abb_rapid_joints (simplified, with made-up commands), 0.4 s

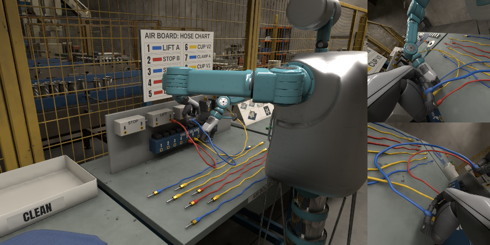R joints 78 18 -101 64 111 -38 -61, 536 -21 36, 16 0 -99, 0 100 1, 1, tips 18 35 106, 19 58 107, 6 44 63. L joints 95 30 -101 72 125 -57 -61, 533 95 174, 2 0 -100, 1 100 0, 1, tips 18 -36 106, 19 -58 107, 7 -45 63. Torso joints 380. Base. Camera -265 934 541, 68 -67 -30, -70 -71 0
T_ROB_R: MoveAbsJ [78.1,17.6,-100.8,64.3,110.7,-38.1,-60.9], v10, fine, tool0;
T_ROB_R: g_MoveTo 0.9;
T_ROB_R: Set_thumb [17.5,35.4,105.6];
T_ROB_R: Set_index [19.3,58.3,107.1];
T_ROB_R: Set_middle [6.4,44.4,63.4];
T_ROB_L: MoveAbsJ [94.6,29.5,-100.9,72.4,125.2,-56.5,-60.5], v10, fine, tool0;
T_ROB_L: g_MoveTo 1.0;
T_ROB_L: Set_thumb [18.2,-35.8,105.6];
T_ROB_L: Set_index [19.4,-58.3,107.0];
T_ROB_L: Set_middle [6.7,-45.2,63.0];
Set_torso [380.1];
Set_base [0.0,0.0,0.0];

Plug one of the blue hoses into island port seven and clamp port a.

T_ROB_R: MoveAbsJ [78.6,16.4,-101.0,62.5,110.2,-38.3,-59.2], v20, fine, tool0;
T_ROB_R: g_MoveTo 0.0;
T_ROB_R: Set_thumb [20.0,52.4,95.3];
T_ROB_R: Set_index [21.7,41.5,96.9];
T_ROB_R: Set_middle [6.5,44.4,63.3];
T_ROB_L: MoveAbsJ [94.3,28.1,-100.6,69.3,125.3,-57.4,-60.5], v40, fine, tool0;
T_ROB_L: g_MoveTo 0.0;
T_ROB_L: Set_thumb [21.2,-52.9,95.5];
T_ROB_L: Set_index [21.6,-42.7,97.0];
T_ROB_L: Set_middle [6.7,-45.3,63.0];
